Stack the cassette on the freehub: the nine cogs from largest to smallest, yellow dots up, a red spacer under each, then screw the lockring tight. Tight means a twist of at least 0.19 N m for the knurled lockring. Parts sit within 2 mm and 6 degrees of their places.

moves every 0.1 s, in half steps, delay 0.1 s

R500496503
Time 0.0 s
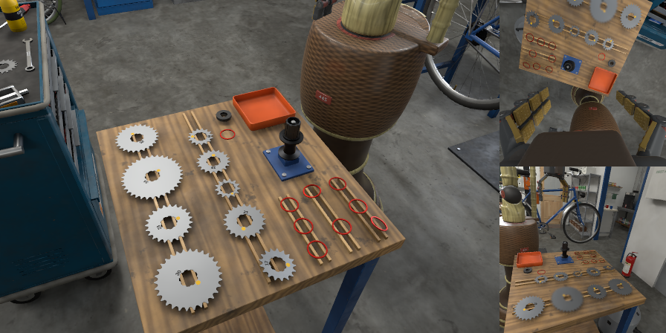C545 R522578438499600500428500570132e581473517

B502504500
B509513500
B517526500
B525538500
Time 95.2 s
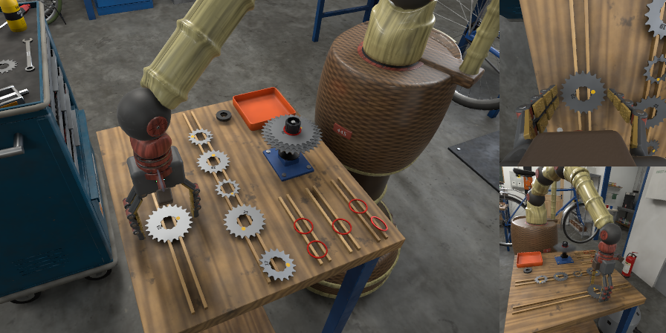C545 R460664370500600501591499541102e527535427

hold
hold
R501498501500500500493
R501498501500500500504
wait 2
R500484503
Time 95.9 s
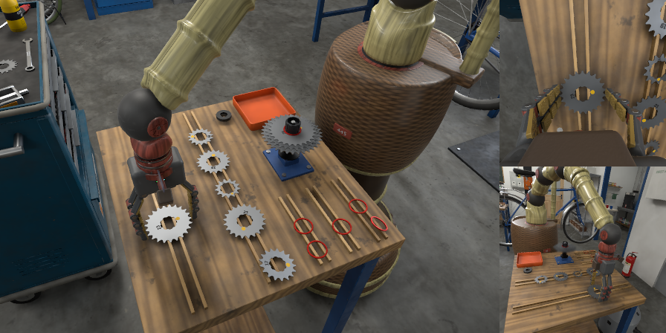C545 R460664369500600501591500541096e527535427

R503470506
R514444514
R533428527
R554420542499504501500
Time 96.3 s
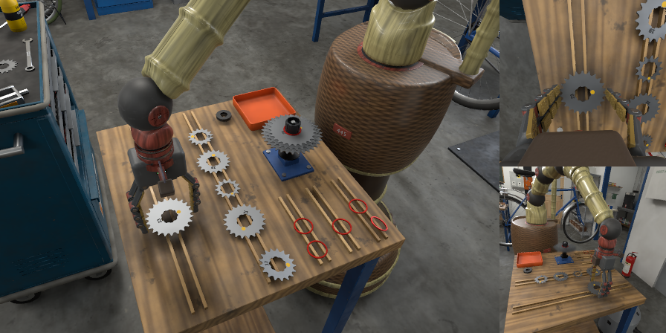C545 R462657371500600501591500541096e529531429

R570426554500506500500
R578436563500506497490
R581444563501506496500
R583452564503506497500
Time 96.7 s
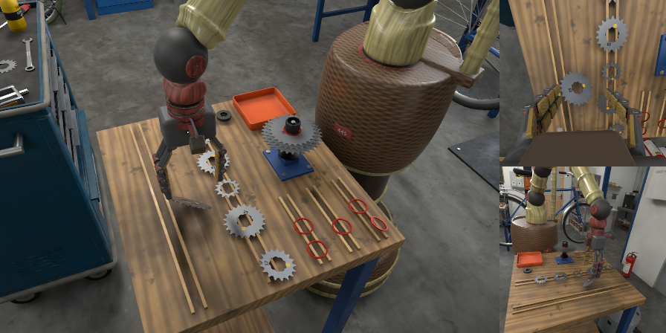C545 R476643382499600500593501537094e539512437

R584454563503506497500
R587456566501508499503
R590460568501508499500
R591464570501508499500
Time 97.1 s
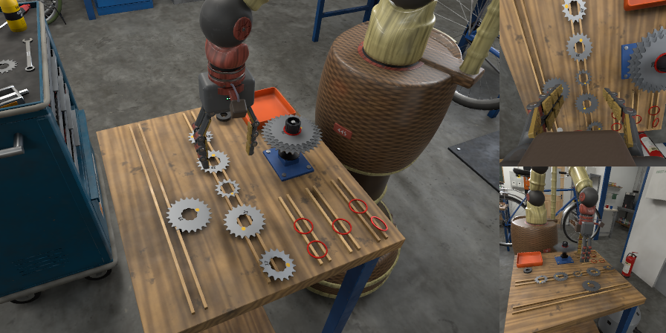C545 R493634394499600500595501532086e552498448

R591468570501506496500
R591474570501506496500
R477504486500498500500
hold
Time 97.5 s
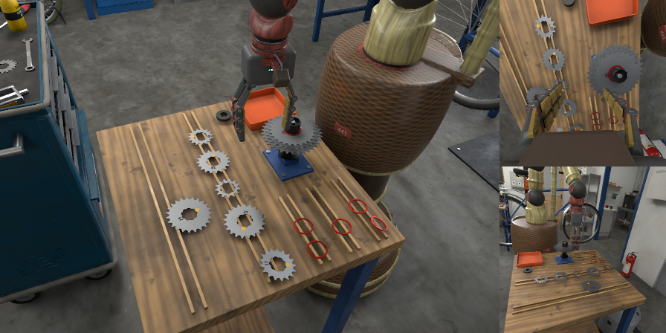C545 R511629408499600500596501528090e567488460

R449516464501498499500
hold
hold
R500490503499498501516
